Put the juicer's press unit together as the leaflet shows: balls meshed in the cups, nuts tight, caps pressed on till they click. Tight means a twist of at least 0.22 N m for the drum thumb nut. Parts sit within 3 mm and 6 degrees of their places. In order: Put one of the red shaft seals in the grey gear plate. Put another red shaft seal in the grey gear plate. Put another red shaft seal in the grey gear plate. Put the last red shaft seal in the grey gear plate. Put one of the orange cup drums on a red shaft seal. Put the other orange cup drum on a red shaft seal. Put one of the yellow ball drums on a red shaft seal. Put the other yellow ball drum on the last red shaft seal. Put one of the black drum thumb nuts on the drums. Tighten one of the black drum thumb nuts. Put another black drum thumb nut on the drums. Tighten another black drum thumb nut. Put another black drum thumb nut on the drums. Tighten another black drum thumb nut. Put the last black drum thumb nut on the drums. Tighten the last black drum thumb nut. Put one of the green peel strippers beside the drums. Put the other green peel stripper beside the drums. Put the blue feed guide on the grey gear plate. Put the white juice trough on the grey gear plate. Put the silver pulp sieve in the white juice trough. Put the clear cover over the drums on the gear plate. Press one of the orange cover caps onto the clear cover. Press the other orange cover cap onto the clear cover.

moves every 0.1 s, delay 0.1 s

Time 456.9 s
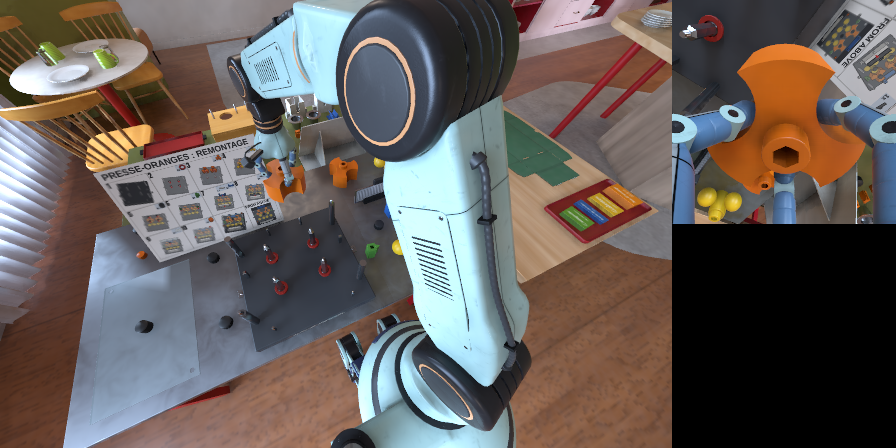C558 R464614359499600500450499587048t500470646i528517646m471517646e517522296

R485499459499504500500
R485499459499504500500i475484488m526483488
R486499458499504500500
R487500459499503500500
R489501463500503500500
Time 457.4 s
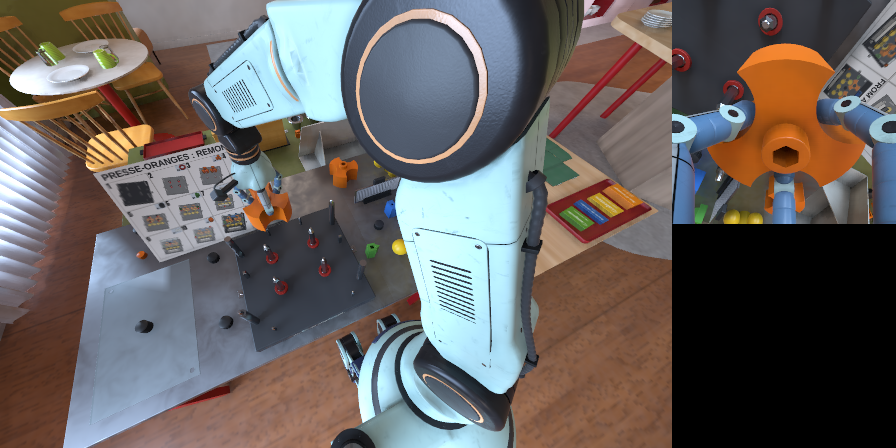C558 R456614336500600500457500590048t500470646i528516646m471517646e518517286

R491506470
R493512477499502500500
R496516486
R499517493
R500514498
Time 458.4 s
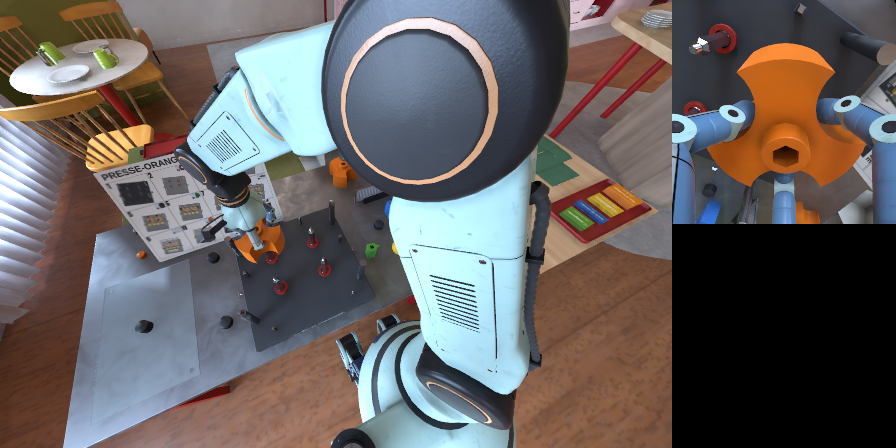C558 R451625321500600499461501592048t500470646i528516646m471517646e515517283

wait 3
R500501500i475484487m525482487
R500502500
R501502501
R501503501500501500500
R500503500
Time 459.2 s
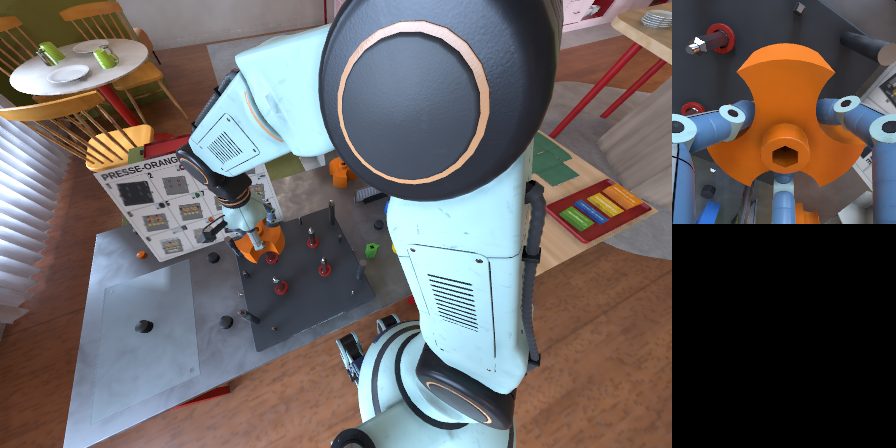C558 R451626321500600499461500592048t500469646i528516646m471516646e515517283

R500503499
R500503500501500500500
R501503500
R500503500
R500503500
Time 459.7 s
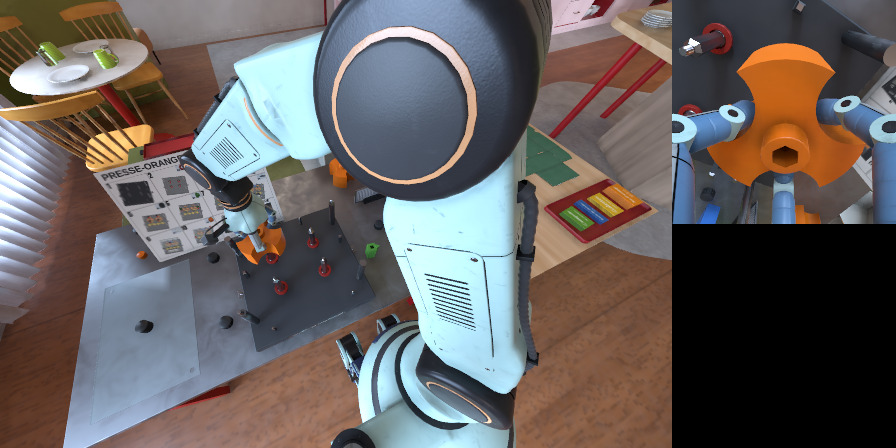C558 R451628321500600500462500592048t500469646i528516646m471516646e514518283

R500502501
R501502501
R500502500
R500502500
R500502500
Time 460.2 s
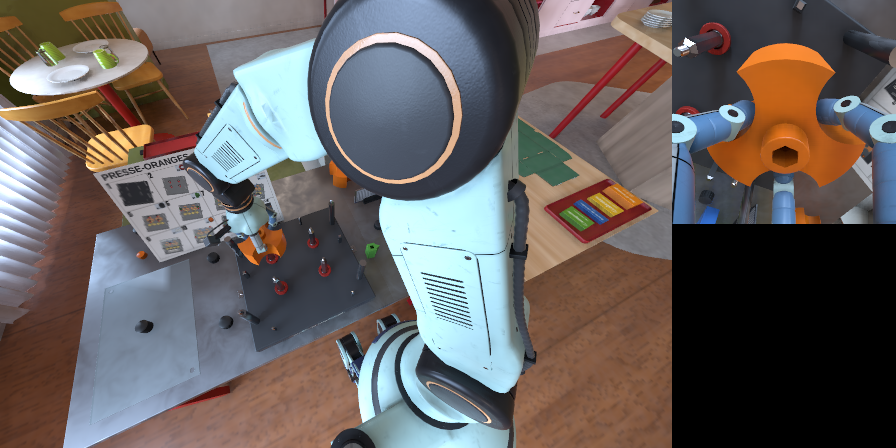C558 R451630321500600500462500592048t500469646i528516646m471516646e513518284

R500503500
R500503500
R500503499
R501502499
R501502500
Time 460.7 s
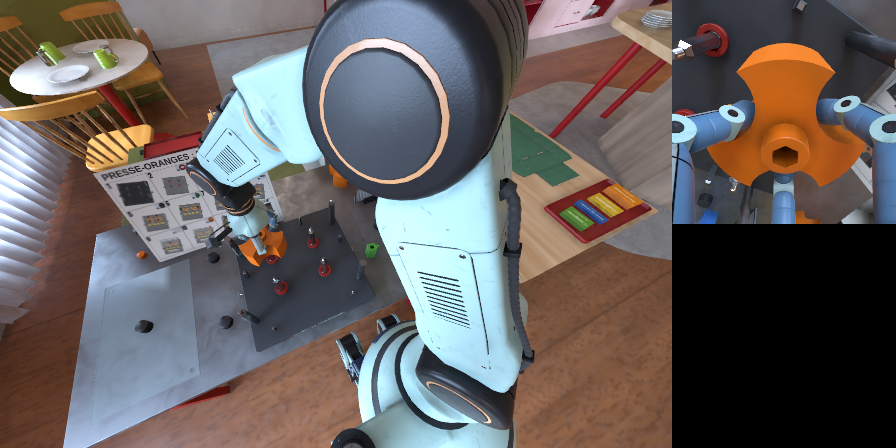C558 R451632321500600500462500592048t500469646i528516646m471516646e512519285

R501502500
R500503500
R500504500
R501505500
R501505500
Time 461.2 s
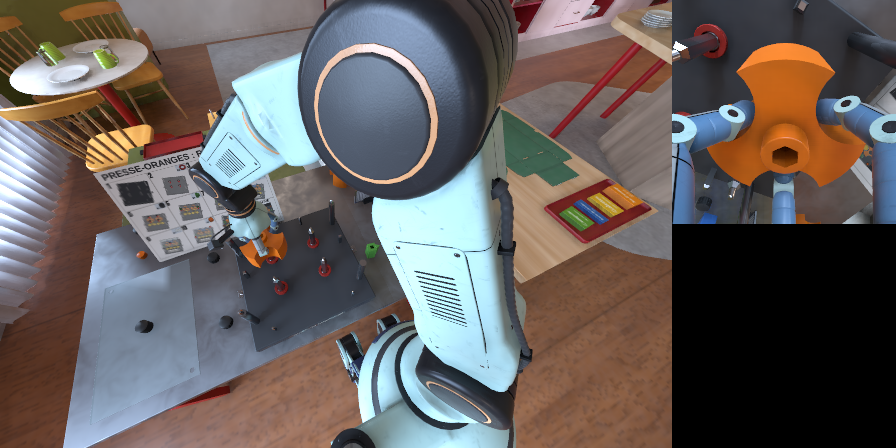C558 R452635321500600500462500592048t500469646i528516646m471516646e512519285

R500505500
R500505501
R500505501
R500505500i476483488m525482488
R500505500
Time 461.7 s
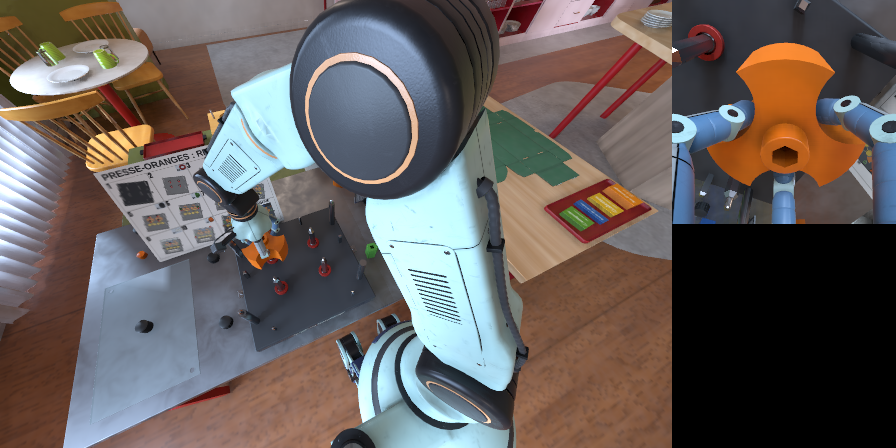C558 R451638321500600500462500592048t500469646i528516646m471516646e510521286

R500504500
R501504500
R501504500
R500504500
R500504501
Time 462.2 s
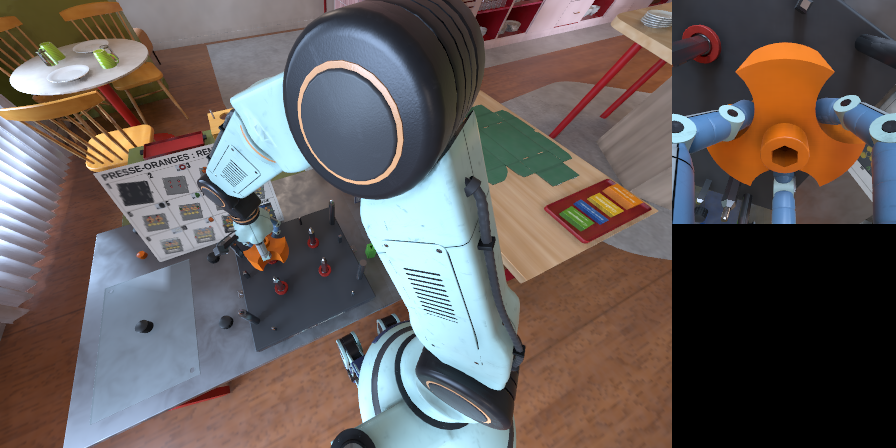C558 R452641321500600500462500592048t500469646i528516646m471516646e509522287

R500504501
R501505500
R501505500
R501505500
R501505500
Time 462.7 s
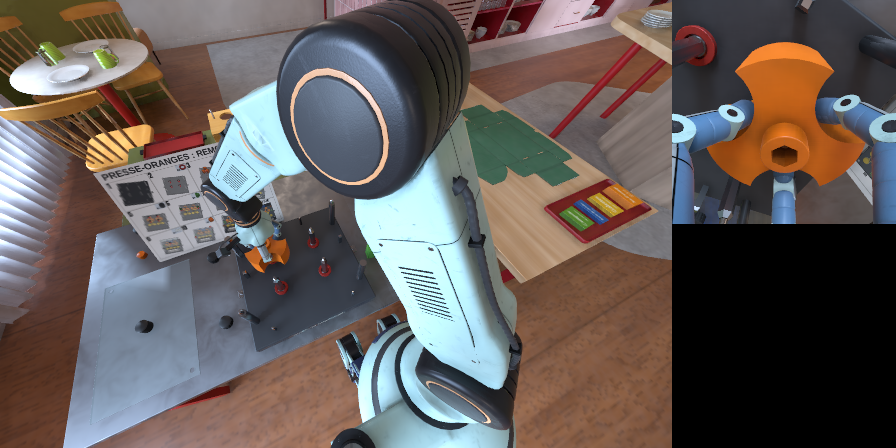C558 R452644321500600500462500592048t500469646i529515646m472516646e507523288

R501505500
R501505500
R501505500
R501504500
R501503500
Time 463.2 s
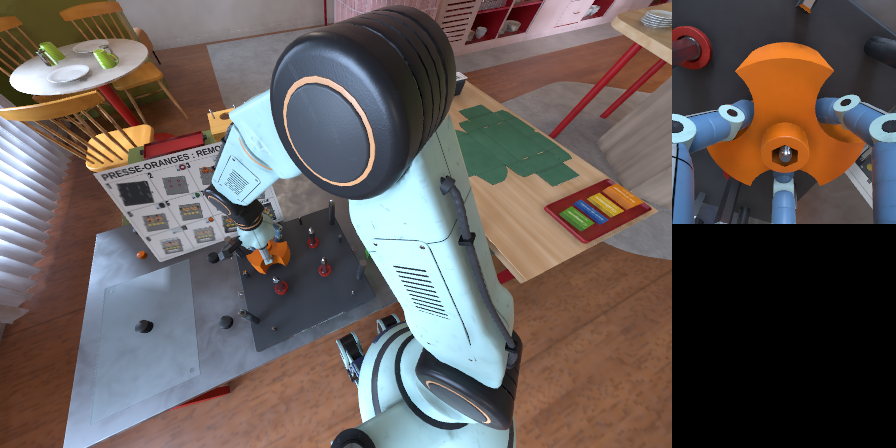C558 R452647321500600500462500592048t500469646i529515646m472516646e506524289

Rm523482488
R501501500
R501501500
R501501500
R501501500
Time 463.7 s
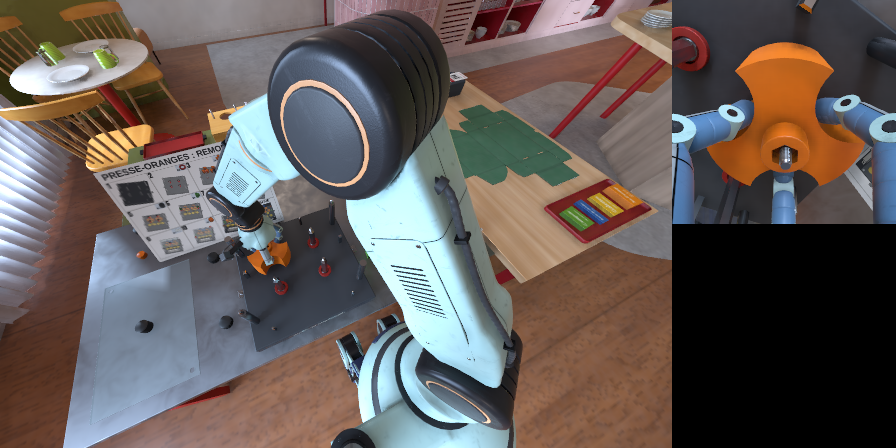C558 R452648321500600500462500592048t500469646i529515646m472516646e505525290

R501501500
R501501500
R501501500
R500502500
hold
R500499500
hold
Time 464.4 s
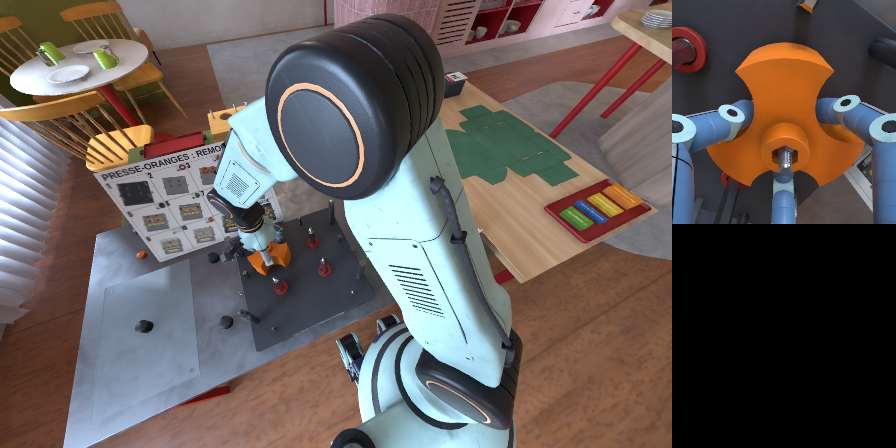C558 R451649321500600500462500592048t500469646i528515646m472516646e505525290

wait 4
R501500500t500519493i479486491m521485491
Rt500508498i491494497m509493497
Rt500499500i501500500m499500500
Rt500497500i502501500m498501500
Rt500496500i503502500m496502500
Rt500485500i512507500m488507500
Ri514509500m488507500
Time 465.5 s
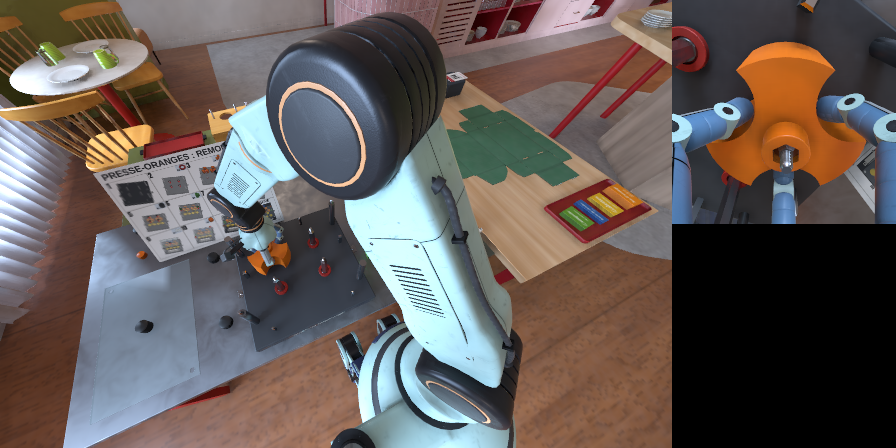C558 R452649321500600500462500592056t500465646i532518646m468518646e505525290

Ri509506500m491505500
Rt500497500i503502500m497502500
Ri499500500
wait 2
R500493500
R500485500
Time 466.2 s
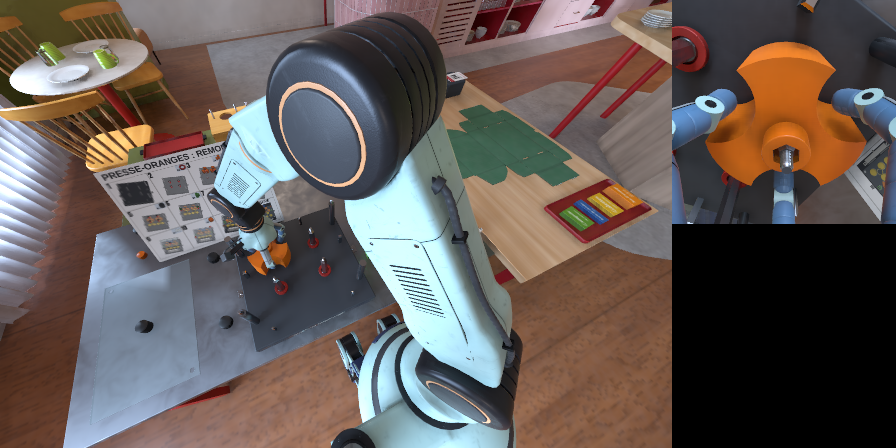C558 R452649321500600500462500592080t500452647i542524646m459524647e505525290

R500477501
R501470502500499500500
R502462505500498500500
R505459509499497500500
R510461517499496500500
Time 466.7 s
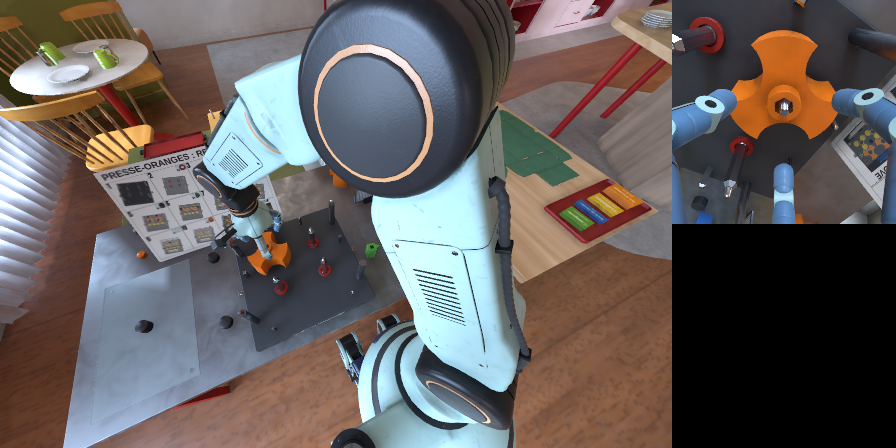C558 R452633323499600500460499591080t500452647i542524646m459524647e511520286

R514466526500496500500
R519481533500497499500
R522493537500497499500
R523499538500496500500
R524500537500496500500
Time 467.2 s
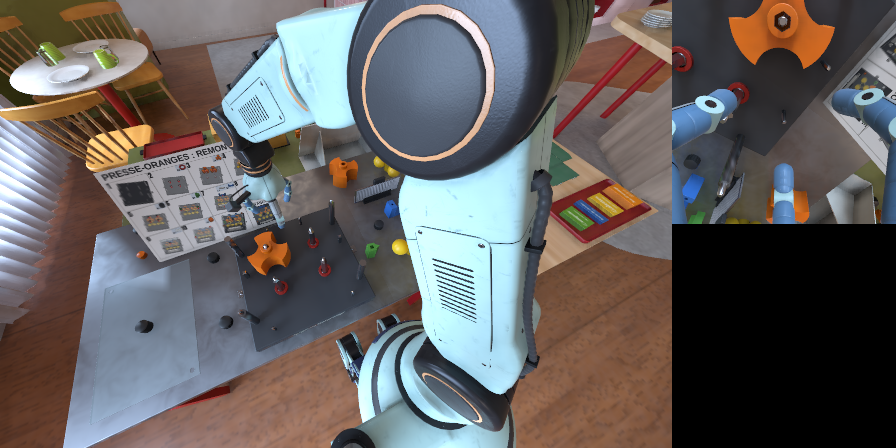C558 R462621339499600499453500588080t500452647i542524646m459524647e519517287

R524501537501497500500
R524503538501497499500
R525504539501497499500
R526503539500497500500
R526502539500496500500
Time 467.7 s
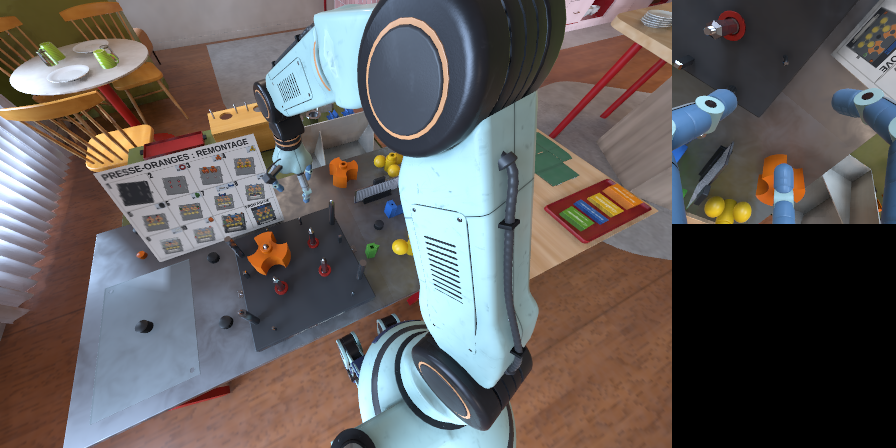C558 R476622360500600499448500585080t500452647i542524646m459524647e521520295

R525501539501496500500
R525500538501497499500
R526500538501497499500
R526501538501497500500
R526502539501497500500
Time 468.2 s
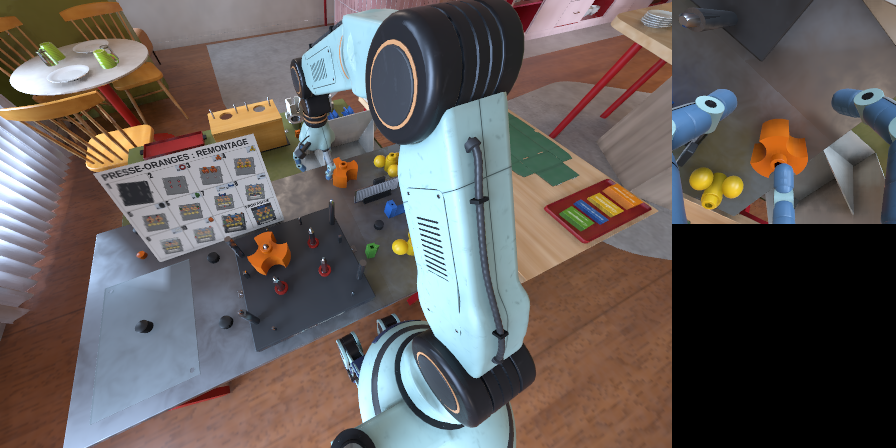C558 R490622381500600499442500581080t500452647i542524646m459524647e524527306

R525504539500497500500
R523507538500496500500
R521512536501496499500
R520518535501496499500
R517527532501496500500
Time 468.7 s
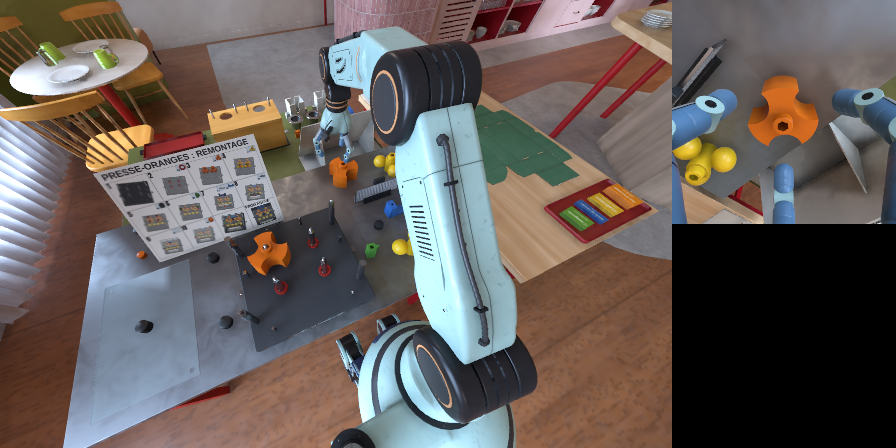C558 R503626401500600499436501577080t500452647i542524646m459524647e527539320

R513533528501496500500
R508532521501497500500
R505530515501498500500
R503523511501498500500
R501516507
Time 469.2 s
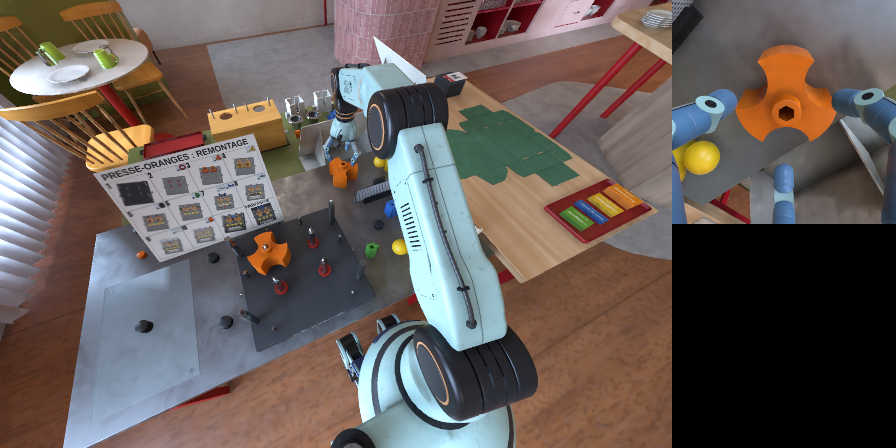C558 R509643413500600499432501573080t500452647i542524646m459524647e528555332

R500509503
hold
hold
R500502501
R500505502
R499508501
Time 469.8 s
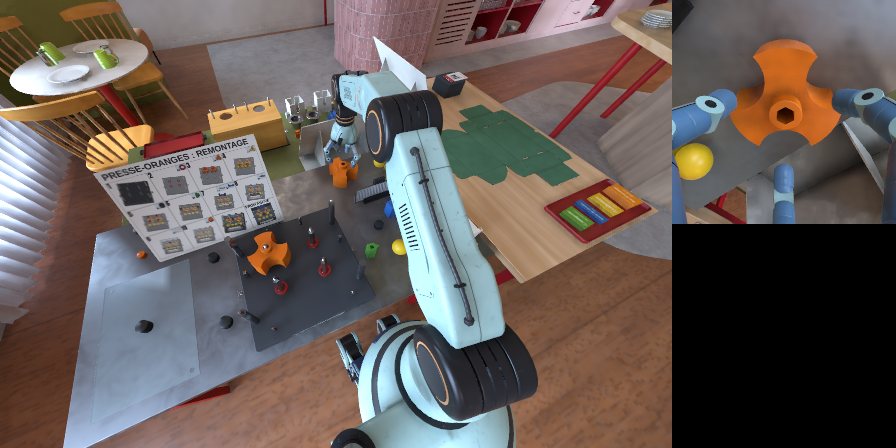C558 R509646415500600500431500573080t500452647i542524646m459524647e528559334

R499510501
R500513501
R501514501500499500500
R500515500
R500516500
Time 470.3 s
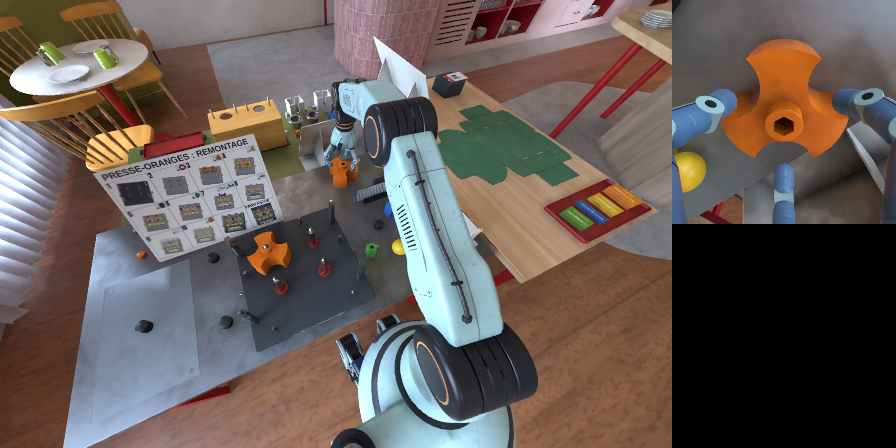C558 R509652416500600500431500572080t500452647i542524646m459524647e528563335

R500515500
R501512500
R501509500
R500506501
hold
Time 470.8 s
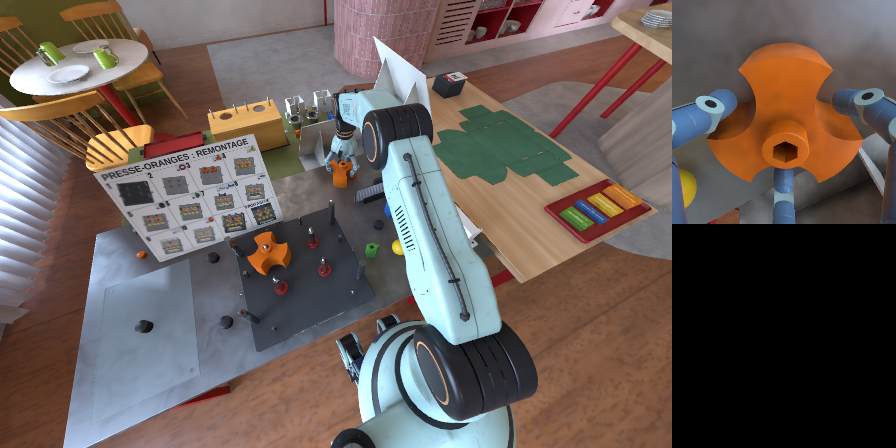C558 R509659416500600500431500572080t500452647i542524646m459524647e528566337

hold
hold
Rt500505500i496497500m504498500
hold
Rt500505500i496497500m504498500
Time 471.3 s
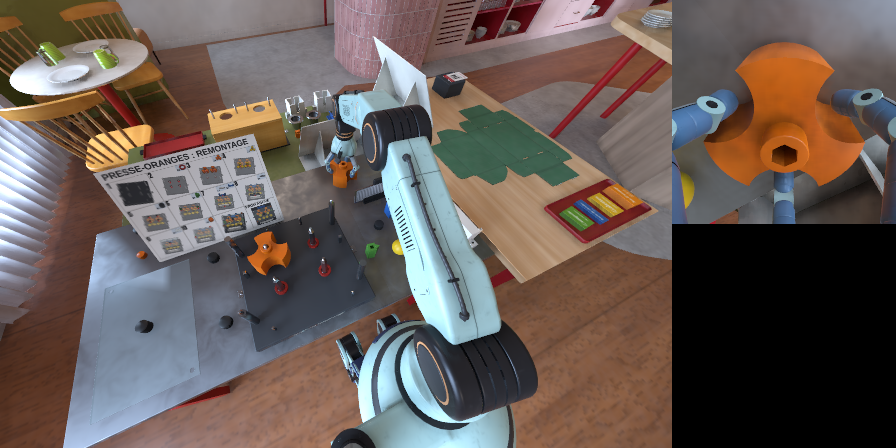C558 R509660416500600500431500572076t500454647i540523646m460523647e528567337

Rt500505500i496498500m504498500
Rt500505500i496498500m504498500
Rt500505500i496498500m504498500
Rt500505500i496498500m504497500
Rt500505500i496498500m504497500
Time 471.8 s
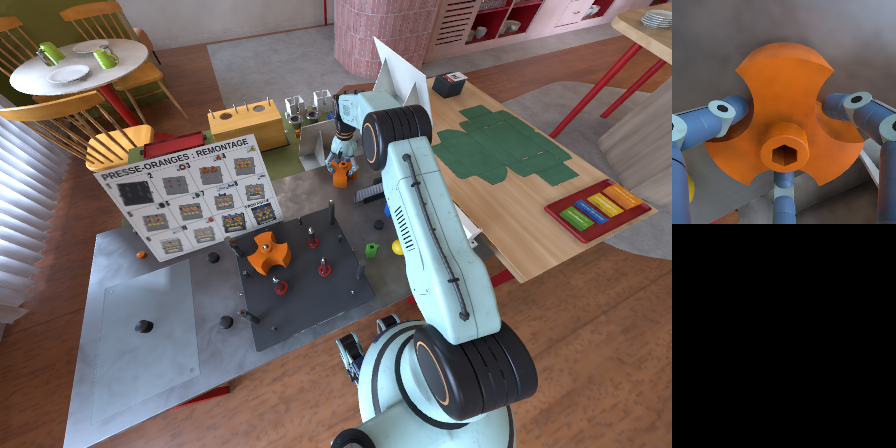C558 R509660416500600500431500572062t500462647i535520646m466520647e528567337

Rt500505500i496498500m505497500
Rt500505500i496498500m505498500
Rt500501500i496498500m505498500
Ri496498500m501500500
Rt500505499i496498499m505497499
Rt500514496i486492495m515491494
Rt500522492i477486489m525486488
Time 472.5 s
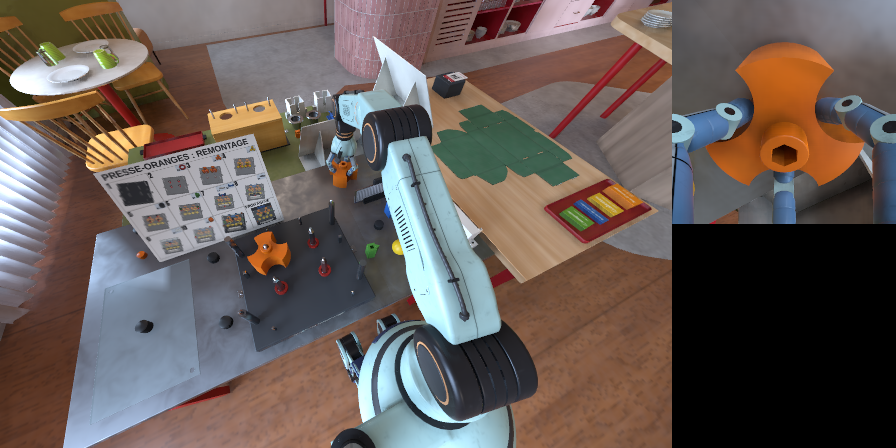C558 R509660416500600500431500572050t500468647i529517646m471516647e528566337

Rt500523490i473484487m528484486
hold
R500497500t500522491
R500493500m526483487
R500488500
R500484500
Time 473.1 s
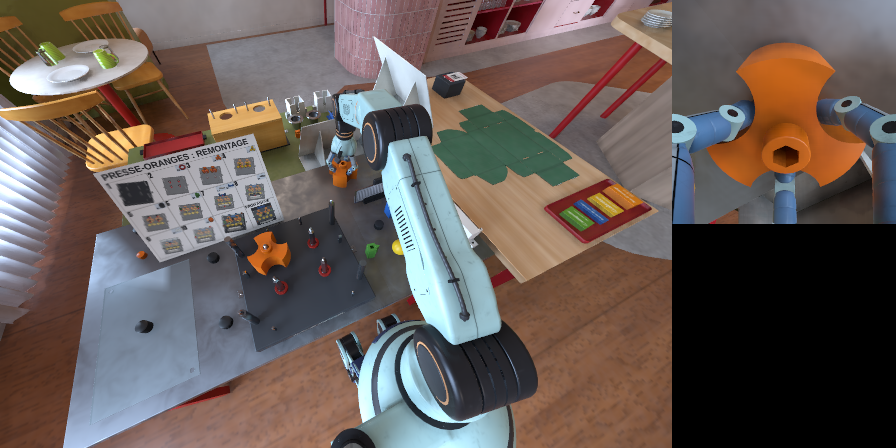C558 R509659416500600500431500572048t500469646i528517646m472517646e528566337

R500479499
R501475497500501500500
R501471495500502500500
R501467494500503500500
R500462492500503500500
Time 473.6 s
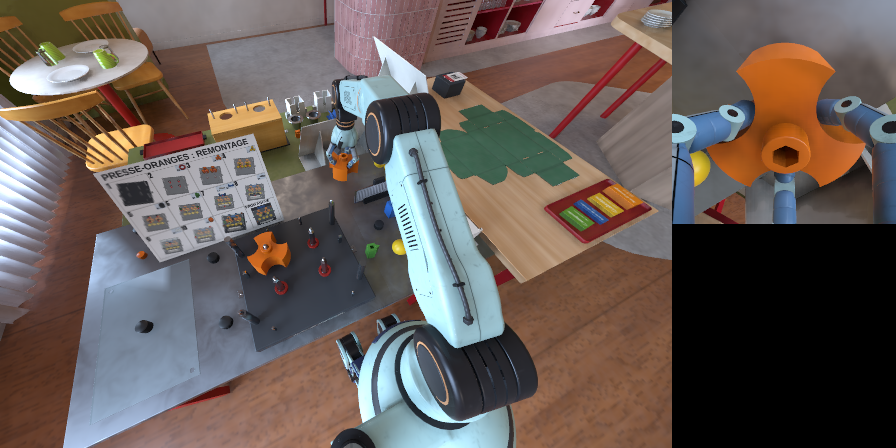C558 R510648415500600500432500573048t500469646i528517646m472517646e528559334

R499458491500504500500
R498455490499504500500
R499455489499504500500
R497459484500505500500
R494466475500505500500
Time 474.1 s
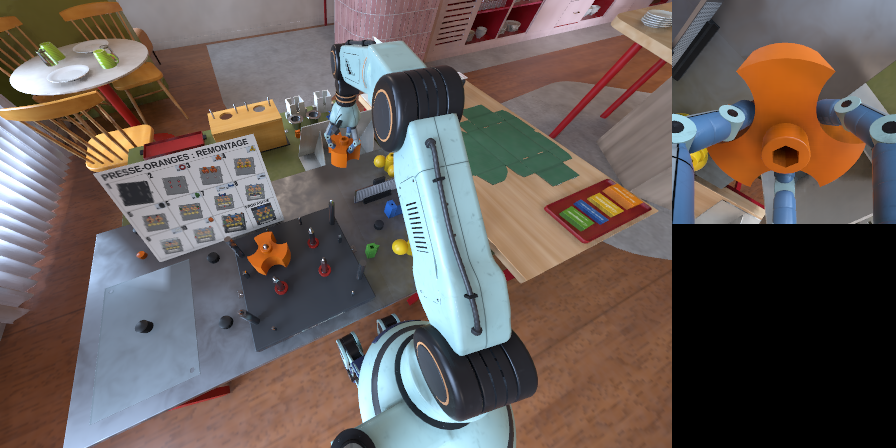C558 R509625410500600500437500578048t500469646i528517646m472517646e529547327

R490474467500505500500
R488483462499505500500
R487491460499505500500
R485496458499504500500
R485498456500504500500
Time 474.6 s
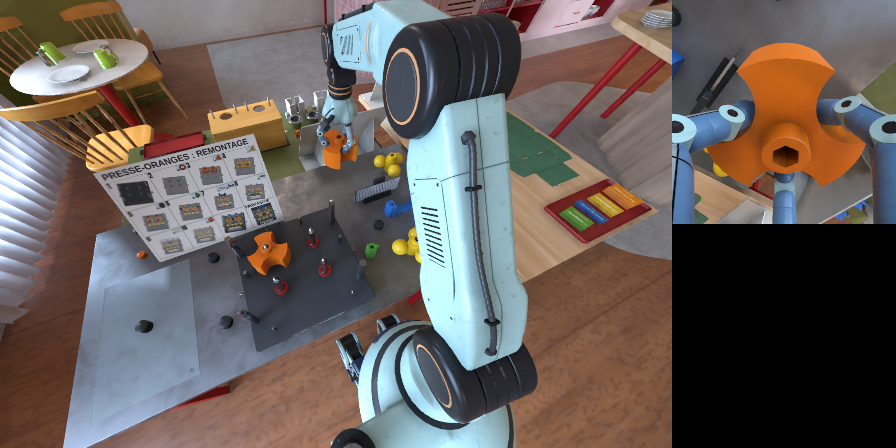C558 R504614392500600500445500584048t500469646i528517646m472517646e529530312

R486499456500504500500
R486498457499504500500
R485498458499504500500
R485499458499504500500
R486498458499504500500
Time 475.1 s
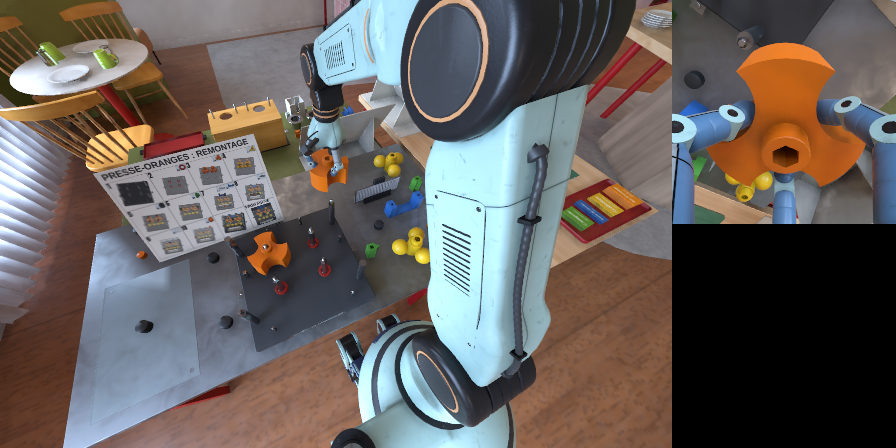C558 R495613368500600501452499588048t500469646i528517646m472516646e529518295

R486498459499504500500
R484498459499504500500
R485500461499504500500
R487503465499503501500
R490508471500502501500
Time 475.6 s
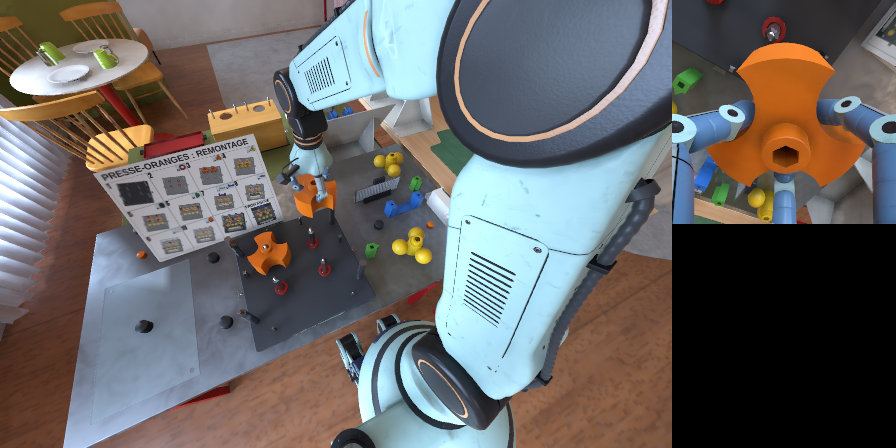C558 R487614346500600500459500591048t500469646i528517646m472516646e531512282

R494514480500502500500
R496517487
R497517493
R499515495
R500511497
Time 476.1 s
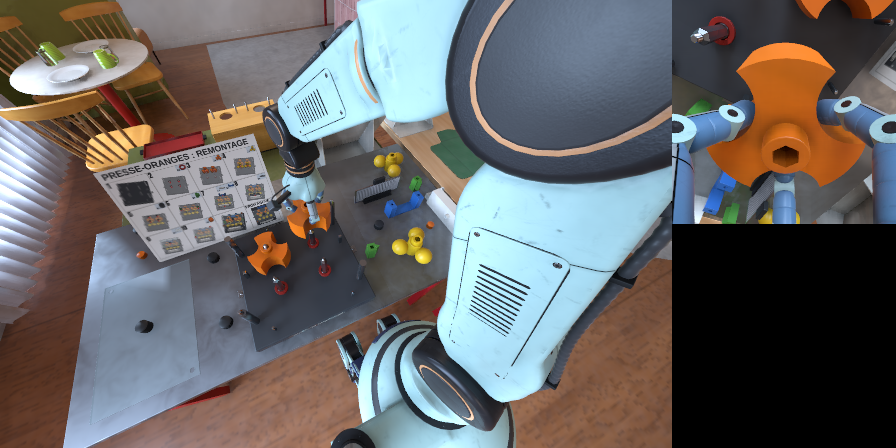C558 R483621336500600500461500592048t500469646i528517646m472516646e531511280

R500506498
hold
hold
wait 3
R500500500
R500501499
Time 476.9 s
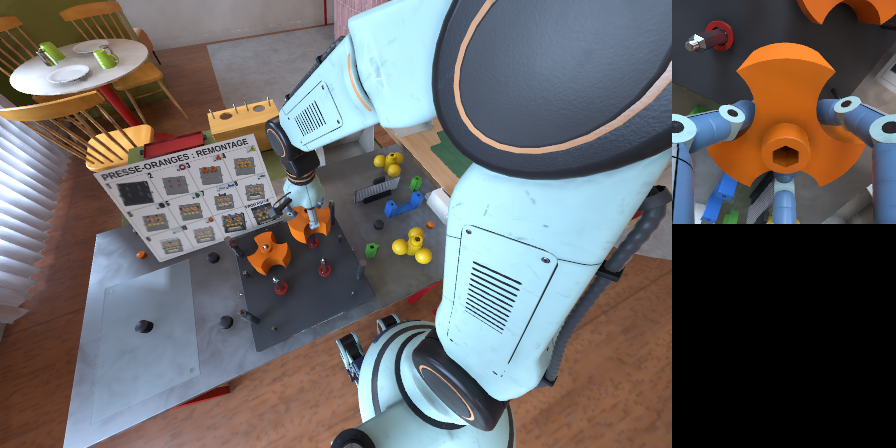C558 R483625335500600500461500592048t500469646i528517646m472516646e530512281

R500502499
R499502499
R499502499
R500503499t500521492m526482487
R500503499
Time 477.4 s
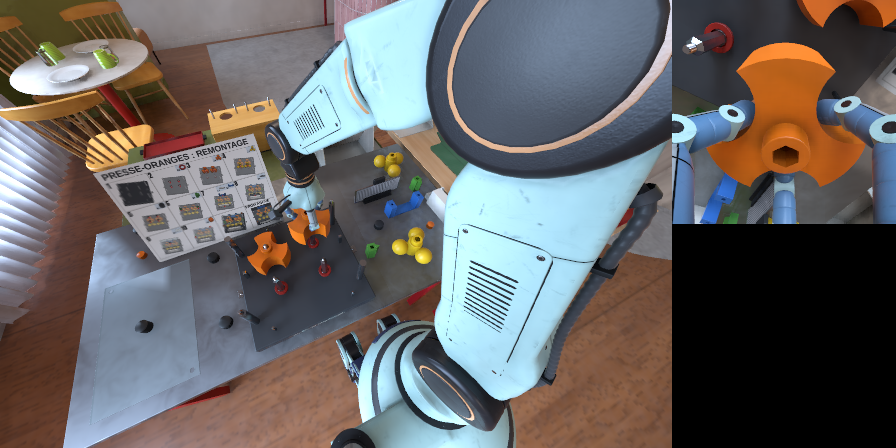C558 R483627334500600500461500592048t500469646i528517646m472516646e529512282

R500503499
R499503499
R499502500
R500502500
R500502500
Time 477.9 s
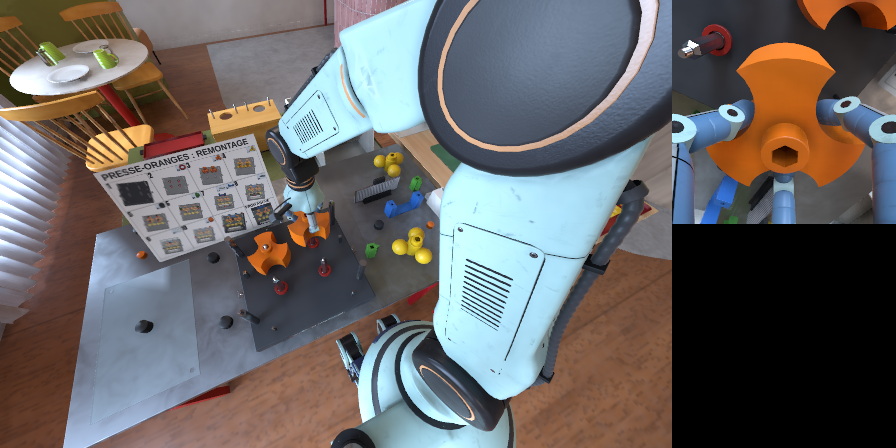C558 R482629334500600500461500592048t500469646i528517646m472516646e528513283

R500503500
R500503500
R500503500
R501502500
R501502500i475484487
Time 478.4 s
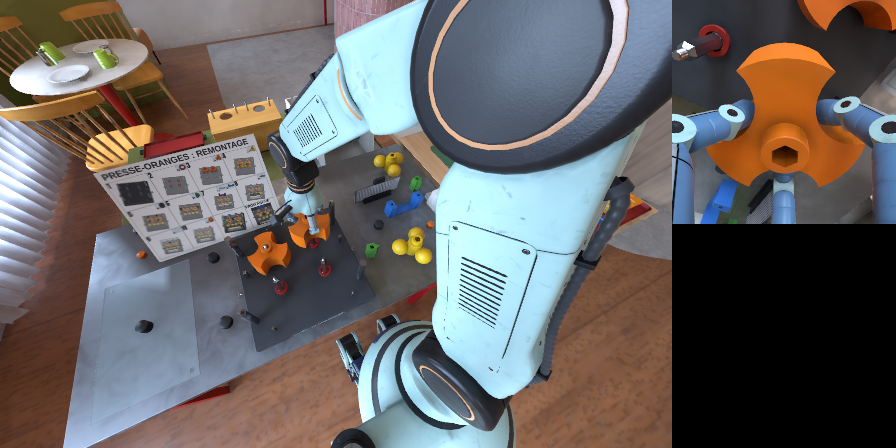C558 R482631334500600500461500592048t500469646i528517646m472516646e527513284

R500502500
R500503500
R500503500
R500502500
R499502500
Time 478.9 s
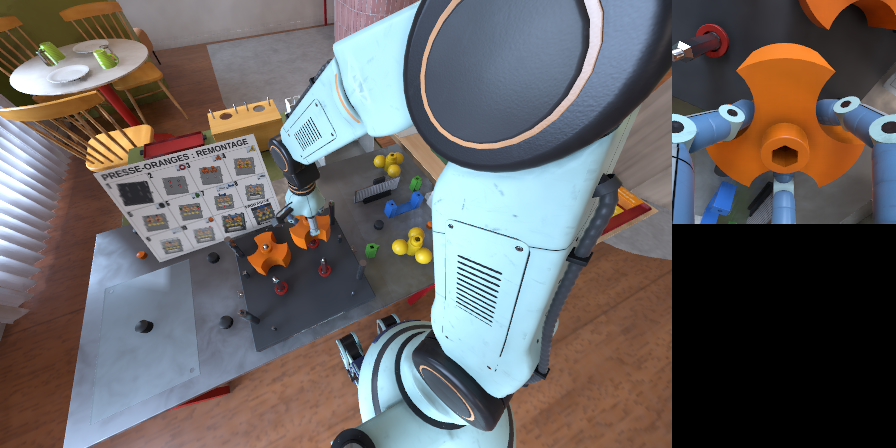C558 R483633334500600500461500592048t500469646i528516646m472516646e527514285

R499503500
R500504499
R500505499
R500505499
R500505500
